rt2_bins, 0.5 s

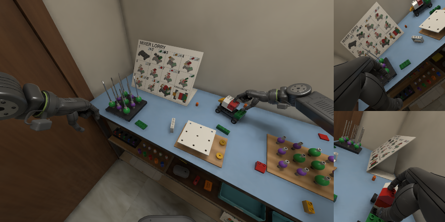R 586 -354 101, 6 45 -89, 73 59 35, 25, tips 13 14 104, 13 68 105, 5 36 62, -8 34 55, -17 33 50. L 392 249 203, 0 0 -100, -87 50 0, 28, tips 12 -11 104, 12 -68 105, 5 -36 62, -8 -33 55, -18 -32 50. Base. Head 0 46. Camera 133 0 526, 70 0 -72, 0 -100 0

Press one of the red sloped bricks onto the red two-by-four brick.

0 127 129 120 127 129 128 206 128 128 128 127 125 127 128 128 128 128 128 128 128 128 128 128 129 128 128 128 128 166 128 128 128 128 128 128 128 128 128 128 128 128 128 128 128 128 128 128 128 128
